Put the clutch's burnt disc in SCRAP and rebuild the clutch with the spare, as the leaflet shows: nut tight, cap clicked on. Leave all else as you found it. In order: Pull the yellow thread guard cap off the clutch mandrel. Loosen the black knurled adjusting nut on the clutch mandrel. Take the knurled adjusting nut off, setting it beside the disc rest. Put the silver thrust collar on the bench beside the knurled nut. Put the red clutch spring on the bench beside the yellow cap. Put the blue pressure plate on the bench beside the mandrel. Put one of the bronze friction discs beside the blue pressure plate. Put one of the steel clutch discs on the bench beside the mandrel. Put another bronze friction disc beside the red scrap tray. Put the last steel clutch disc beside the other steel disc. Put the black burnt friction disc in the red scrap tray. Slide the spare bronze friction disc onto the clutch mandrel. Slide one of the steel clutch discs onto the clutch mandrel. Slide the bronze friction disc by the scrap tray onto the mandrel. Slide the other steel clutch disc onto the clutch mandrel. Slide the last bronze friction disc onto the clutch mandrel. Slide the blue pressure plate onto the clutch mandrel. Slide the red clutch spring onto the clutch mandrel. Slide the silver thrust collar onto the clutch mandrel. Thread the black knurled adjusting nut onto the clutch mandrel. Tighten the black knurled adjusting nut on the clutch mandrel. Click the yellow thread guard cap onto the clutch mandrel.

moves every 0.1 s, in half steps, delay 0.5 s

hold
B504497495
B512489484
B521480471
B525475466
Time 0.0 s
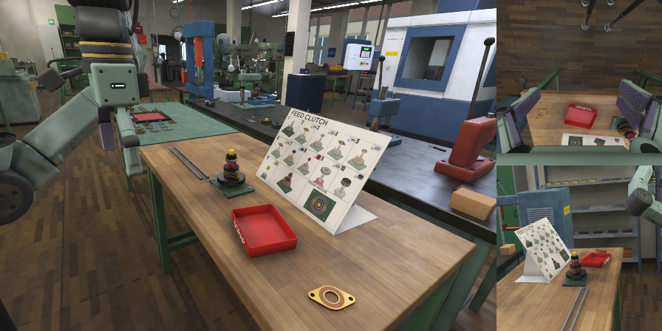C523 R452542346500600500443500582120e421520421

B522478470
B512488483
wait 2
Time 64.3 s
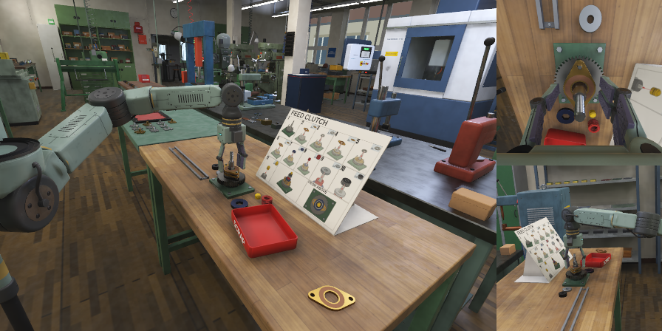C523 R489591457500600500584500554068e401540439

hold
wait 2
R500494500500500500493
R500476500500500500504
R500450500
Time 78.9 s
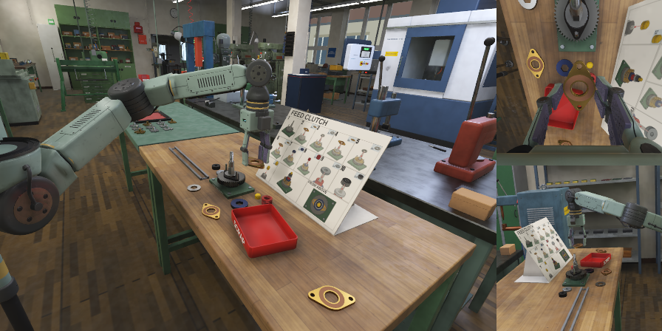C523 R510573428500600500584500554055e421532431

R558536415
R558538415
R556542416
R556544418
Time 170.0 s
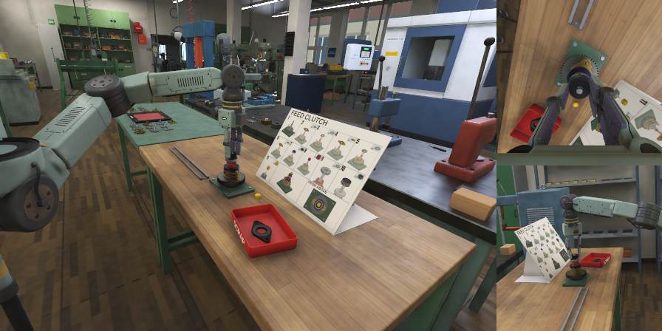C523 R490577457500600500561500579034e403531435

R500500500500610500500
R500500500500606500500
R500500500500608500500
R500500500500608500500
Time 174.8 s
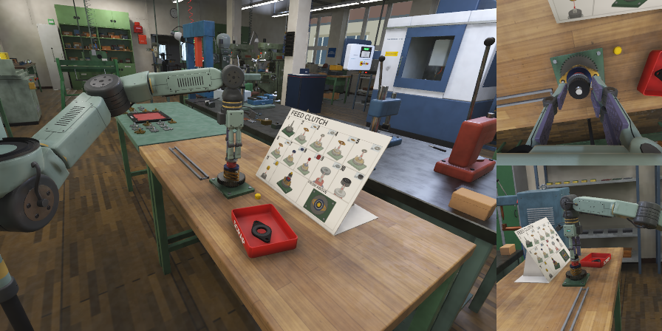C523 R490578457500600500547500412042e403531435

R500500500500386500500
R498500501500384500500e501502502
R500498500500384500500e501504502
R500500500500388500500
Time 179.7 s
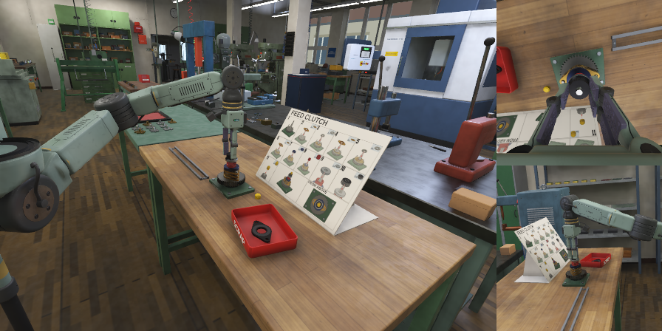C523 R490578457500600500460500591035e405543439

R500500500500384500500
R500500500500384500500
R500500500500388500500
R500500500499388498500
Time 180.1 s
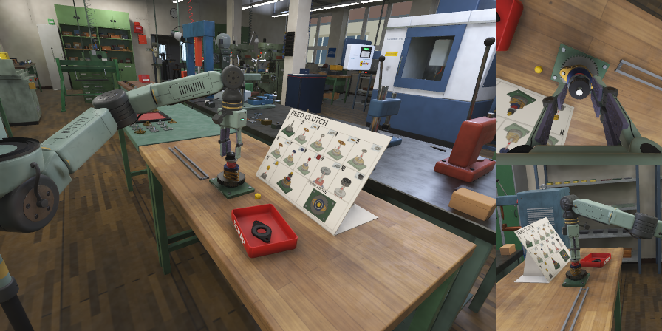C523 R490578457500600500414500550042e404541439

R500500500500386500500
R500500500500386500500e496472489
R500500500500386500500
R498498501500386500500
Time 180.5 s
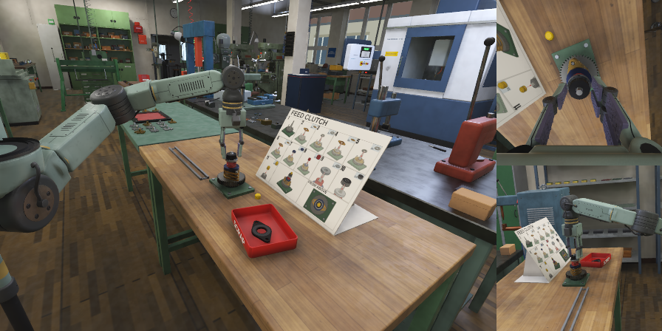C523 R490578457499600500405500469042e404537437

R500498500500388500500e498500501
R500500500500386500500
R500502500500386500500e499506502
R500500500500386500500e501504502
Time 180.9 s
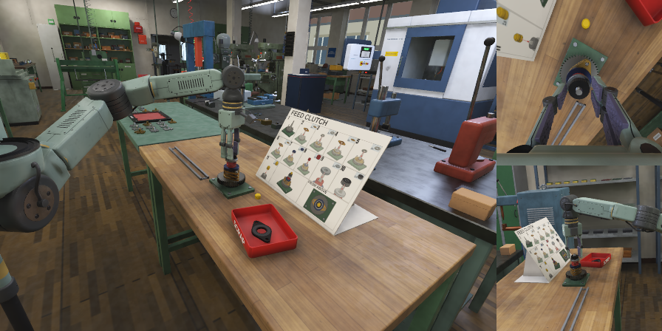C523 R490578457500600500458500409042e403533436

R500500500500386500500
R501500502500386500500e501502502
R500498500500384500500
R500502500500386500500e500500500
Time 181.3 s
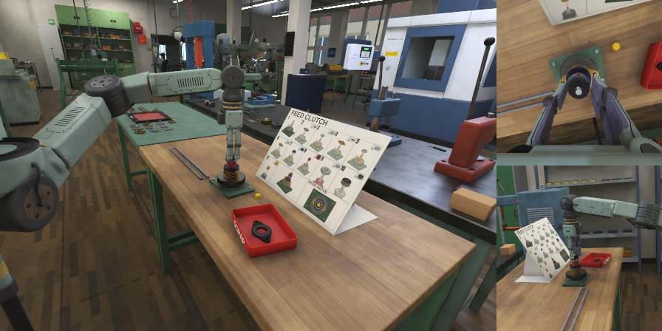C523 R490578457500600500538500408042e403531435

R500500500500386500500e501506502
R500500500500384500500
R498500501500386500500e499494498
R500498500500386500500e501504502
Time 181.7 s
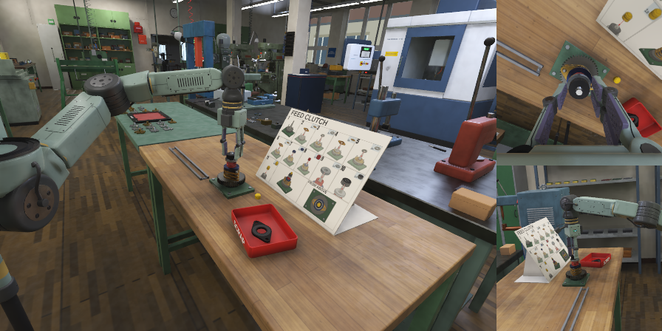C523 R490578457500600500594500466042e403531435

R500500500498394501500
R500502500498430501500
R500500500500472500500
hold
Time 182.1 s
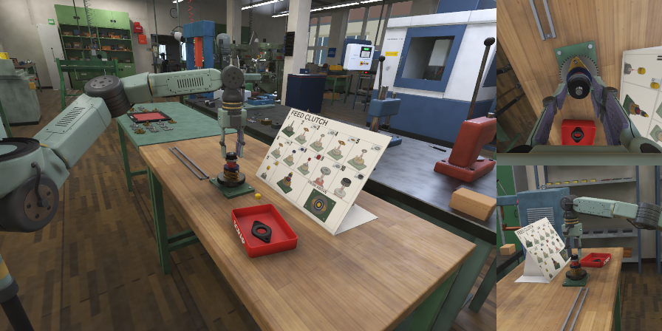C523 R490578457500600500589500546042e403531435

R500500500
hold
hold
R500500500500518500486
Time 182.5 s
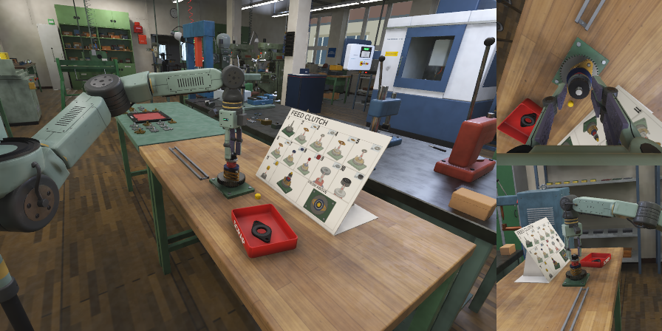C523 R490578457500600500539500592042e403530435

R500500500500538500500
R500500500500570500500
R500500500500596500500
R500500500500610500500
R500500500500616500500
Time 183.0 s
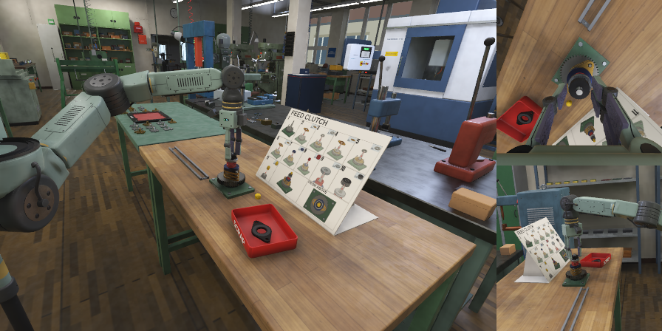C523 R489578457500600500536500593042e403530435

R500500500500618500500
R500500500500614500490
R500500500500616500500
R499500498500616500500
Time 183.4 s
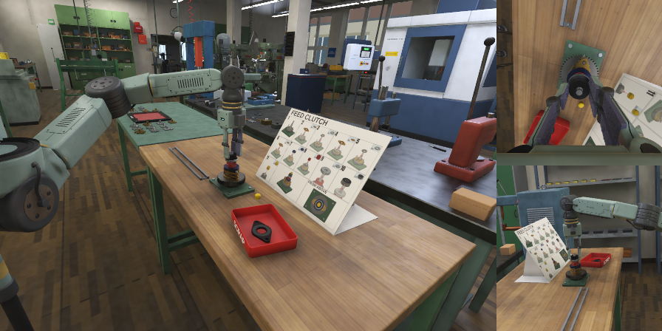C523 R489578457500600500574500568035e403533436

R499500498500614500500
R500500500500616500500
R500500500500614500500
R500500500500616500500
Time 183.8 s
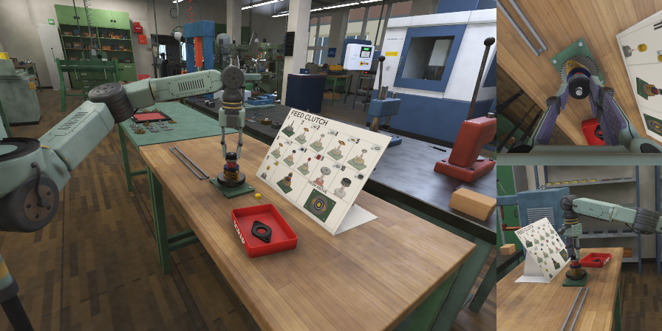C523 R490578457500600500600500501034e404537437

R500500500500614500500e500498500
R500500500500616500500
R500500500500614500500
R500500500500614500500
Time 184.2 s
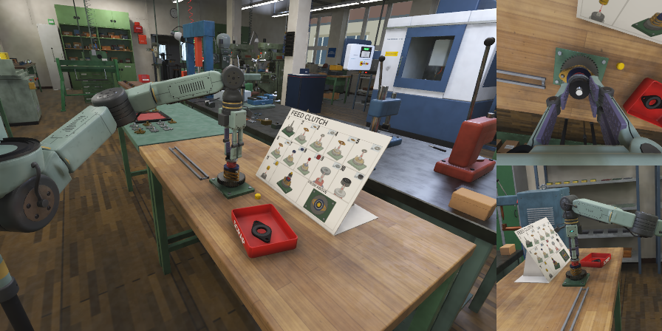C523 R490578457500600500561500420034e404540438

R500500500500614500500e499492498
R500500500500616500500
R500500500500616500500
R500500500500612500500
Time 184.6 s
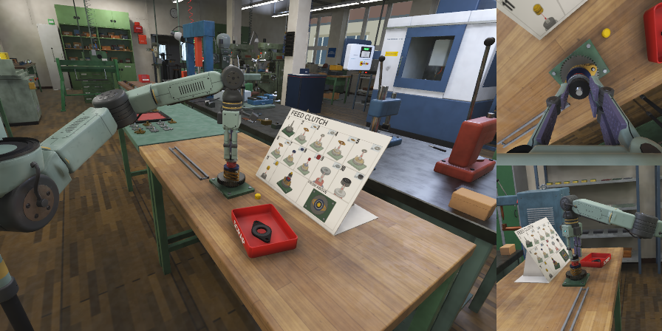C523 R490578457500600500481500402034e404541439

R500500500500614500500e499494498
R500500500500614500500e494484495
R500500500500616500500
R500500500500614500500
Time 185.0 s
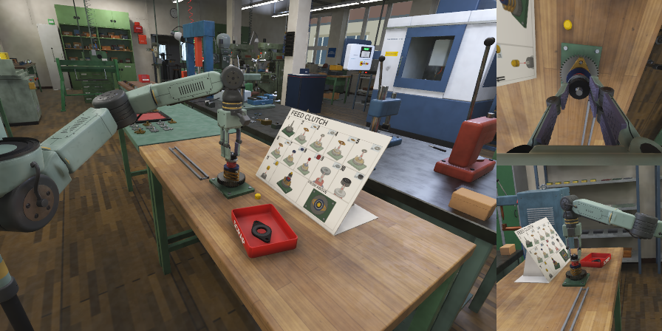C523 R490578457500600500415500448034e404542439

R500500500500616500500
R500500500500608500500
R500500500500570500500
R500500500500528500500
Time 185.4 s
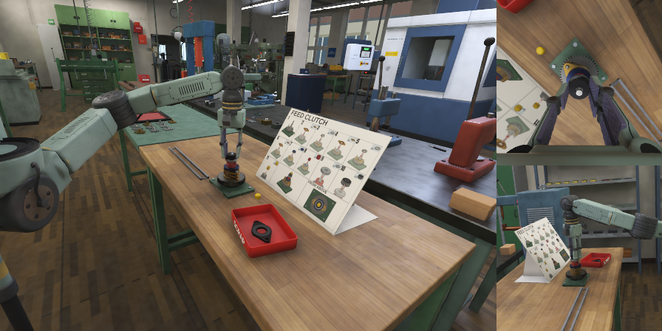C523 R489578457500600500404500528034e404541439

hold
hold
R500500500500484500510
R500500500500462500508
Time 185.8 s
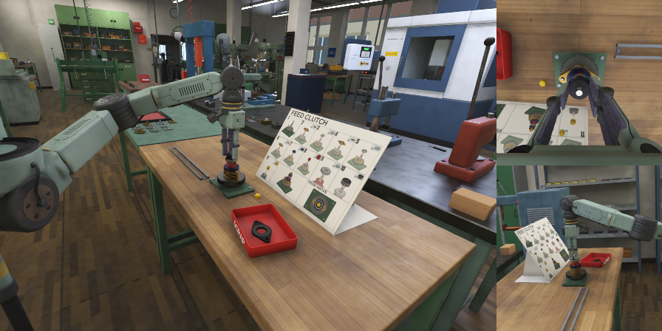C523 R489579457500600500453500588034e405544439

R500500500500430500500
R500500500500404500500
R500498500500388500500
R500498500500384500500
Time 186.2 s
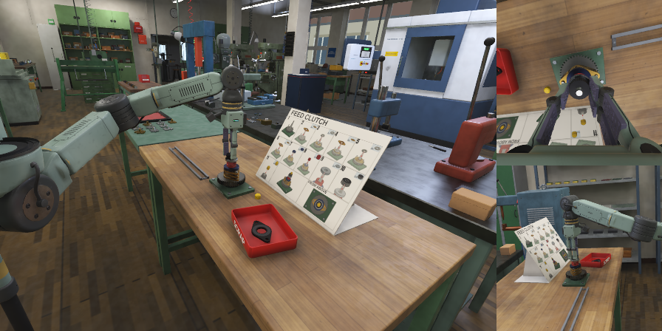C523 R489579457500600500464500593034e405544440

R500500500500384500500
R500500500500386500500
R500500500500384500500
R500500500500386500500
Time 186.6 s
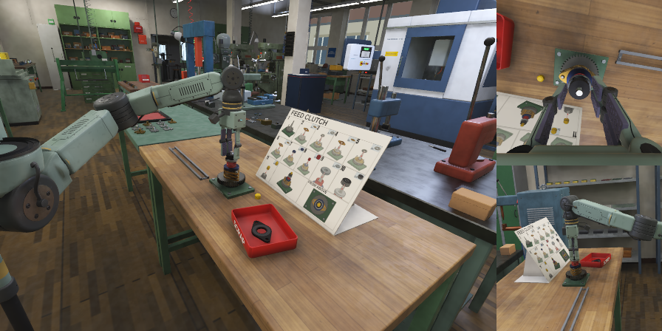C523 R489579457500600500427500568042e405543439

R500500500500388500500
R500500500500386500500
R500500500500386500500
R500500500500386500500e495474489
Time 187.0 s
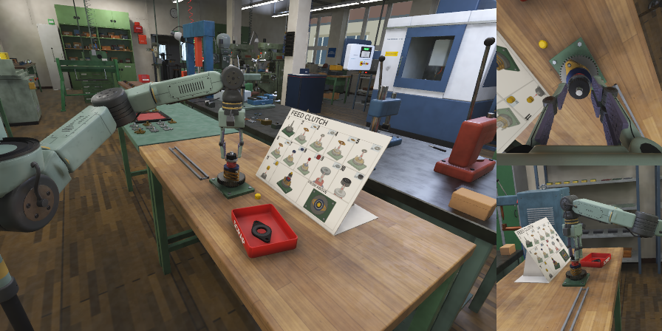C523 R489578457500600500400500491042e404539438

R500500500500384500500
R500498500500388500500
R500500500500386500500e498500501
R500500500500384500500
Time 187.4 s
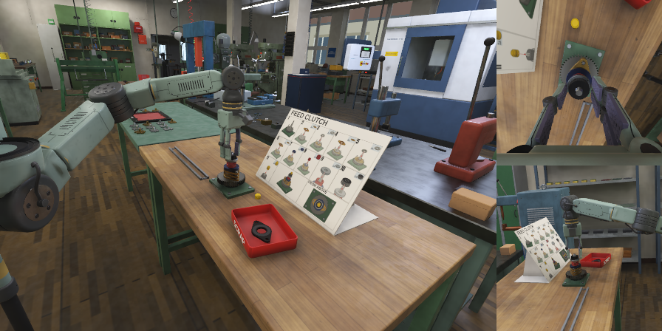C523 R490579457500600500439500421042e404536437

R498502501500388500500e499506502
R498498501500384500500e498504501
R500500500500386500500
R501498502500384500500e502496499
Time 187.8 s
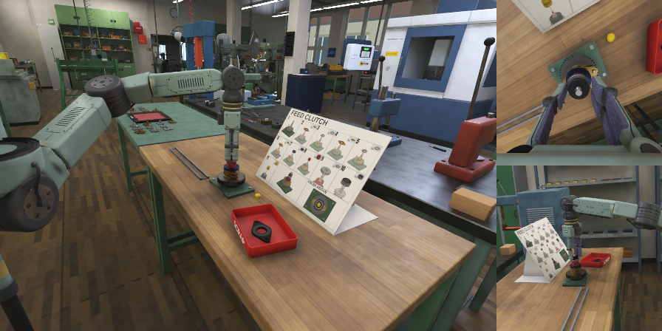C523 R490579457500600500516500401042e403531435

R500498500500388500500e499504502
R500502500500388500500
R500502500500384500500e501502502
R500500500500384500500
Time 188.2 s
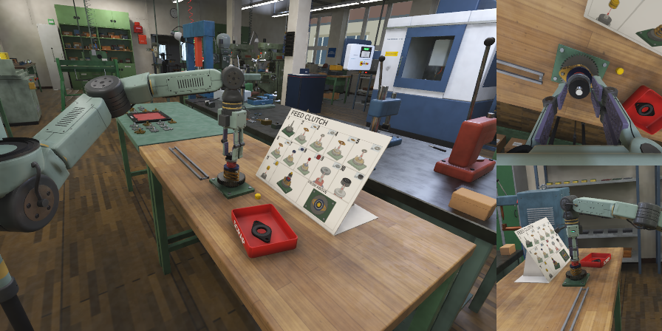C523 R489579457500600500584500445042e403532435

R500500500500386500500e501494498
R500498500500394500500
R501500498500432500500
R500500500
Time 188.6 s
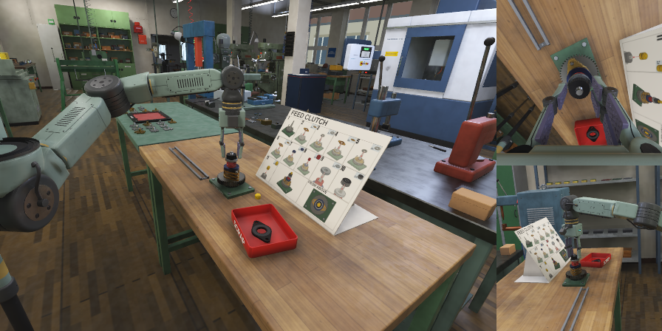C523 R489579457500600500597500524042e403531435

hold
hold
R500500500500516500460
R500500500500536500460
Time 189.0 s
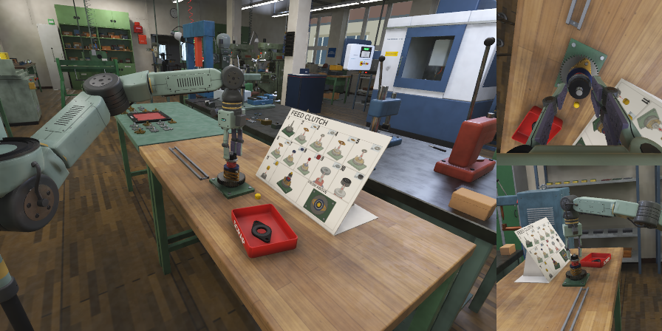C523 R490578457500600500549500587042e403530434

R500500500500568500460
R500500500500596500500
R500500500500608500500
R500500500500612500500
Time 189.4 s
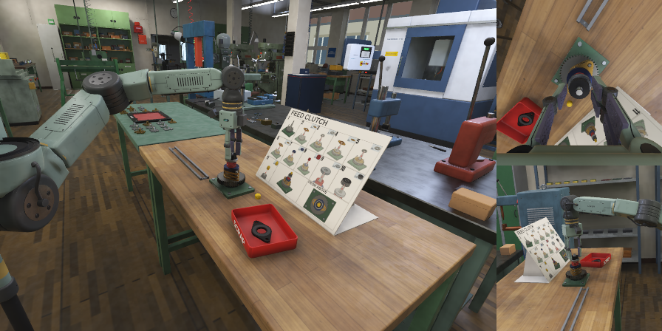C523 R490578457500600500538500592042e403529434

R500500500500614500500
R500500500500612500500
R500500500500614500500
R500500500500614500500
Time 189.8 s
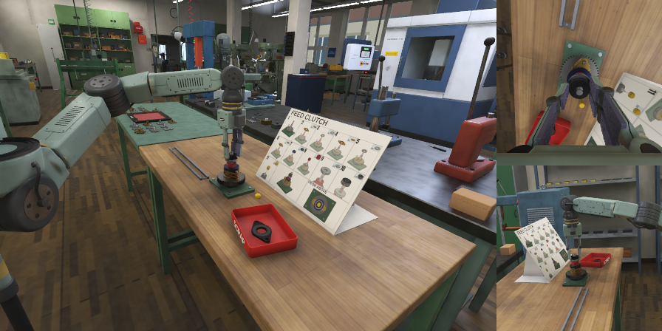C523 R489578457500600500568500573035e403531435

R500500500500614500500
R500500500500612500500
R500500500500612500500
R500500500500612500500
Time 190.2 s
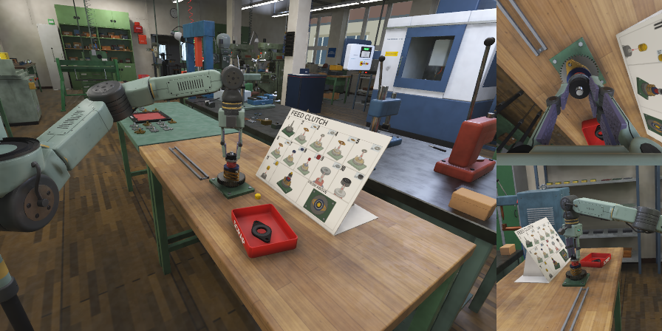C523 R489578457500600500600500491034e403536437

R502500499500614500500
R502500499500612500500e504504501
R500500500500614500500e499494498
R500500500500612500500
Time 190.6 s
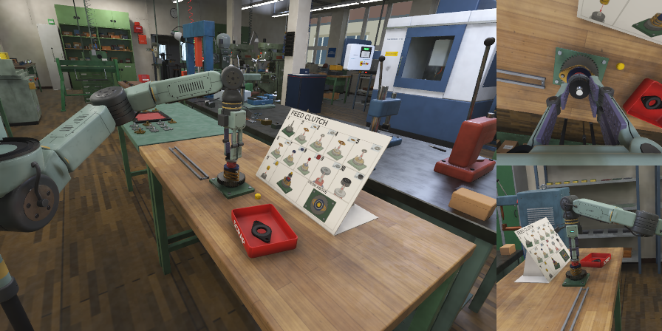C523 R489579457500600500569500428034e404539438

R500500500500612500500
R499500498500614500500
R499500498500616500500e499492498
R499500498500610500500
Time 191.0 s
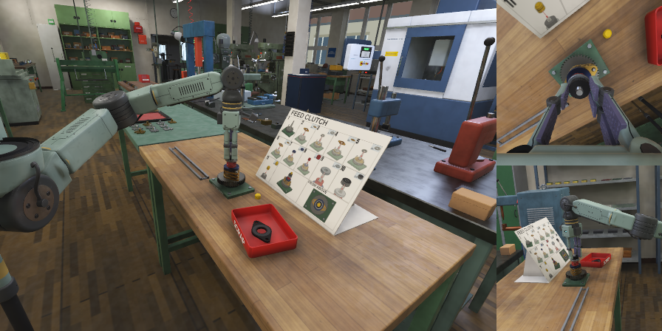C523 R489579457500600500484500401034e404542439

R500500500500584500500
R500500500500558500500
R500500500500474500500
hold
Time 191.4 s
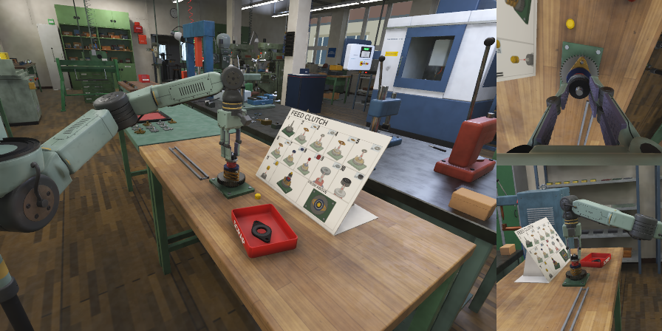C523 R490579457500600500418500443034e405543439

hold
hold
hold
R500500500500498500513
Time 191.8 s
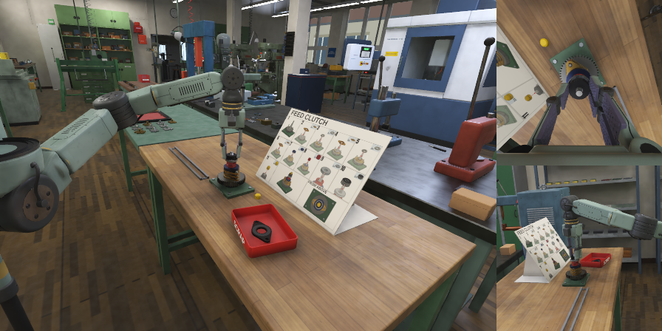C523 R490579457500600500400500500034e405542439

hold
hold
R500500500
hold
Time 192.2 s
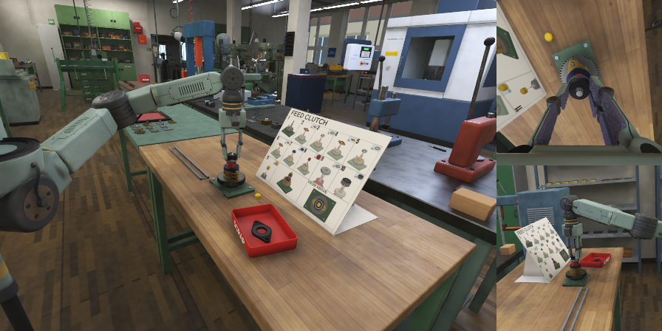C523 R490579457500600500402500482034e404542439

hold
R500488500
R500468500
R506452494
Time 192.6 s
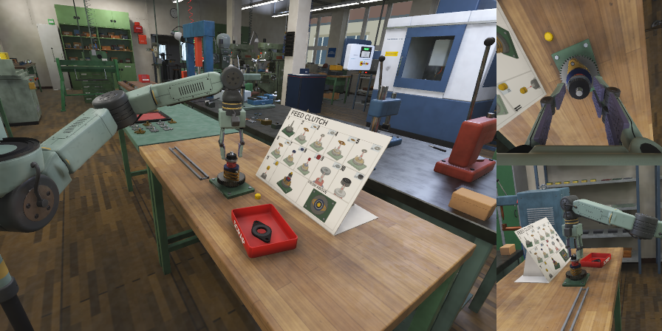C523 R490579457500600500402500481047e404542439

R521444485
R541464469
R563502452
R570544443
R569570445
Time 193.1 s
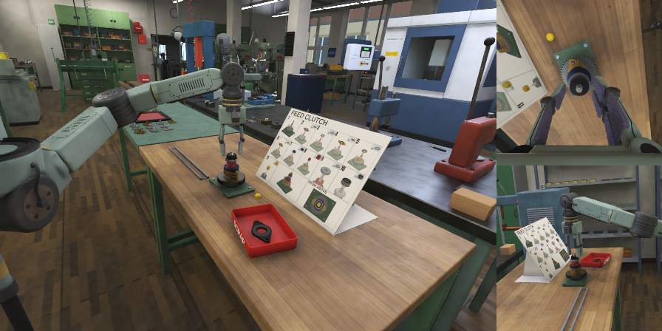C523 R490574457500600500402500481047e405540438

R559584453500500500500
R547592463
R534592473
R520580483
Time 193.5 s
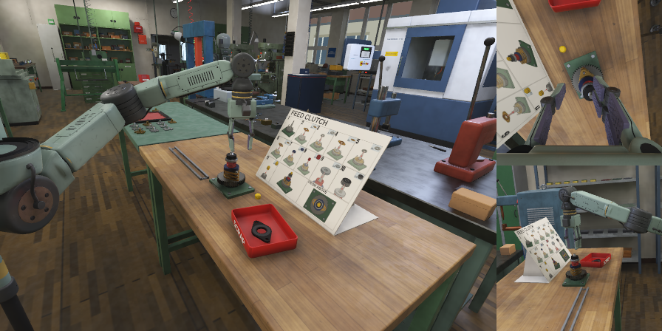C523 R500570449500600500402500481047e413537435

R510562491
R505542496
R502524499
hold
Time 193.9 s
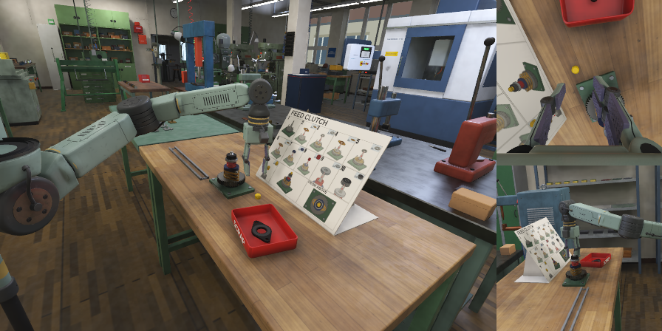C523 R511588440499600500402499481047e423544435

hold
R498500501
hold
R500510500500500500485
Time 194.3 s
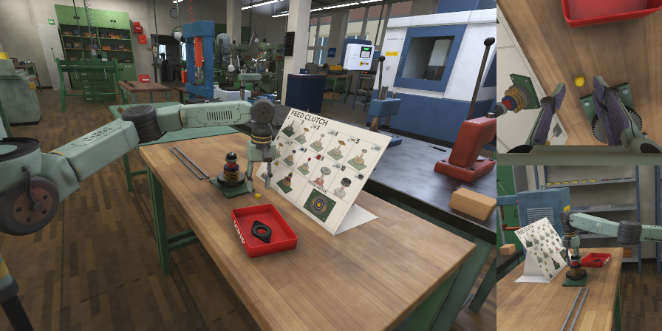C523 R513600438500600500402500481047e424551436

R499526498
R499534498
R499530498
R499520498
hold
